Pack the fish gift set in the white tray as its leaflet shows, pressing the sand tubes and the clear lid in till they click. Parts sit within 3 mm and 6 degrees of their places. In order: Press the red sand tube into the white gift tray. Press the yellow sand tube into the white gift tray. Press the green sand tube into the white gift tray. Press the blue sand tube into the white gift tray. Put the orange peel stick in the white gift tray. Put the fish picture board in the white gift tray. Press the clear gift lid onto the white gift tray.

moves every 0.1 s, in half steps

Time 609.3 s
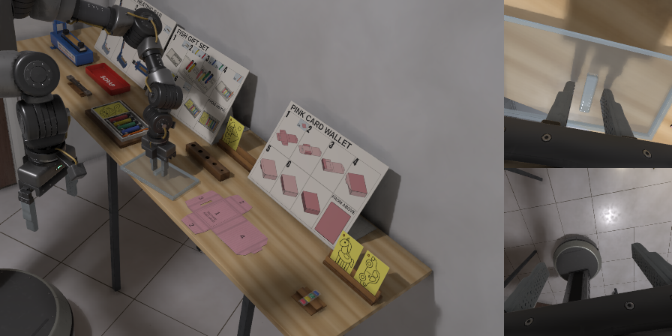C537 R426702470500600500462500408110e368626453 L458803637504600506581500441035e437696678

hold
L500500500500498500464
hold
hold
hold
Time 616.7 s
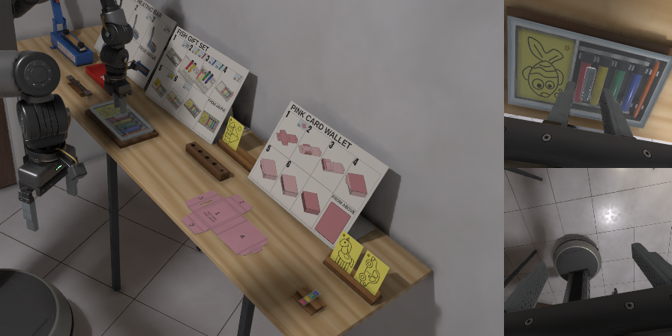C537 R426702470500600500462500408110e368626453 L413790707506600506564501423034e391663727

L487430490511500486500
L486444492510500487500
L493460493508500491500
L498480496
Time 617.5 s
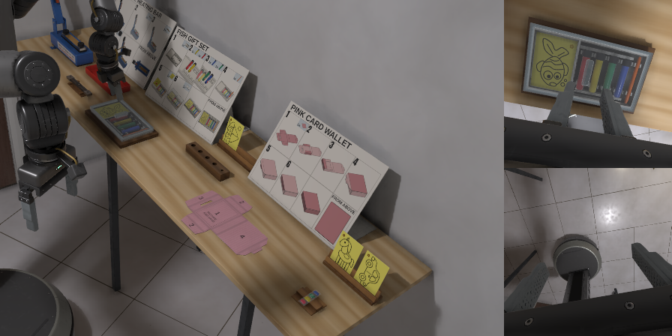C537 R426702470500600500462500408110e368627453 L411776705516598514564501423034e383655729

hold
hold
hold
hold
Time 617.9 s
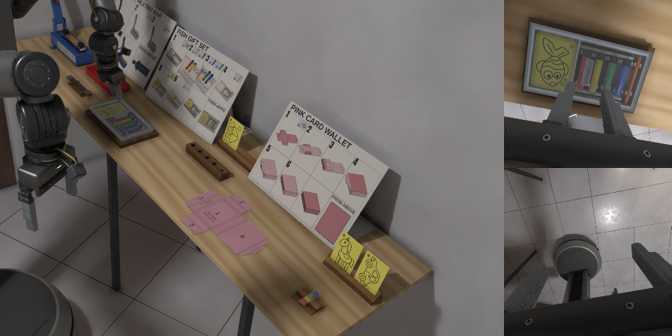C537 R426702470500600500462500408110e368627453 L411776705516598514564501423034e383655729

hold
hold
hold
hold
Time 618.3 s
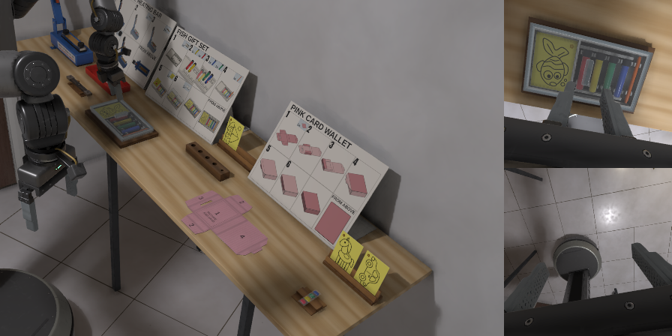C537 R426702470500600500462500408110e368627453 L411776705516598514564501423034e383655729

done
